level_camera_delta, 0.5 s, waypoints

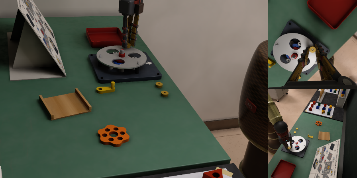R 29 614 1396, 0 100 0, 56 1 83, 24. Camera 693, 4 51 86, 100 -9 0

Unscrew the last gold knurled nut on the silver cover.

R502500500500575500511
